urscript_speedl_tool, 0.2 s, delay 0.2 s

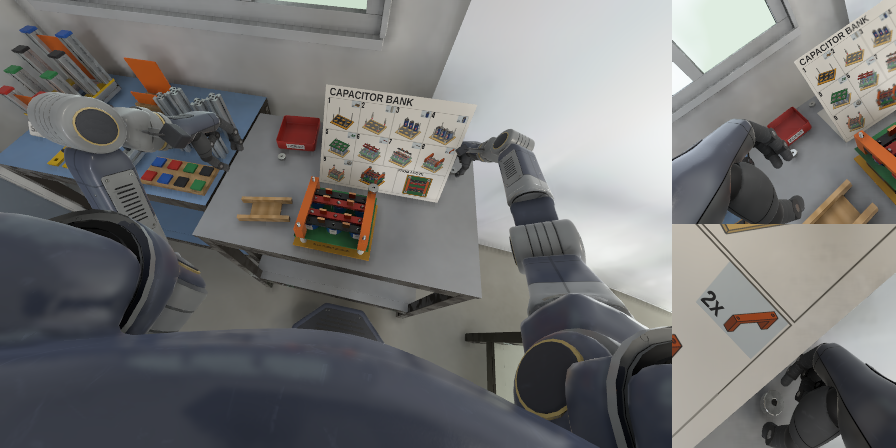R 430 626 545, 0 100 0, -1 0 100, 29, tips 15 16 125, 15 78 125, 6 44 74, -10 41 66, -21 39 60. L -238 380 364, 19 98 9, -30 15 -94, 40, tips 15 -19 124, 24 -74 126, 6 -74 126, -10 -40 66, -22 -39 59. Base. Head 12 63. Camera 660, 0 89 45, 100 0 0

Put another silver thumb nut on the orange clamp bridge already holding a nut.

speedl(in_tool([-0.001, 0.001, 0.004, 0.00, 0.00, 0.00]), a=5) # right
rq_move(177) # right
set_thumb([0.000, 0.000, 0.000]) # right
set_index([0.000, 0.000, 0.000]) # right
set_middle([0.000, 0.000, 0.000]) # right
set_ring([0.000, 0.000, 0.000]) # right
set_little([0.000, 0.000, 0.000]) # right
speedl(in_tool([0.000, 0.000, 0.000, 0.00, 0.00, 0.00]), a=5) # left
rq_move(148) # left
set_thumb([0.000, 0.000, 0.000]) # left
set_index([0.000, 0.000, 0.000]) # left
set_middle([0.000, 0.000, 0.000]) # left
set_ring([0.000, 0.000, 0.000]) # left
set_little([0.000, 0.000, 0.000]) # left
set_base([0.000, 0.000, 0.00])
set_head([0.00, 0.00])
